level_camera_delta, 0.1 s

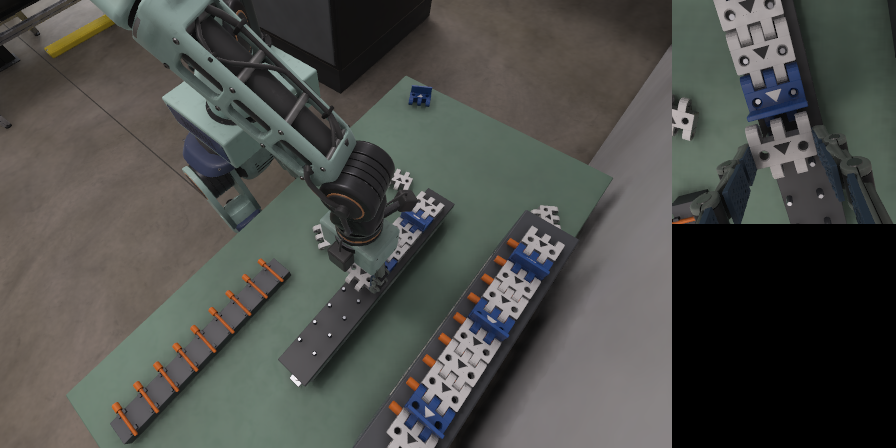R -1 597 217, 0 100 0, 75 0 -66, 55. Base. Camera 708, -7 88 47, 100 8 0

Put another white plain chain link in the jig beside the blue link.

R501502500500500500489 B500500500
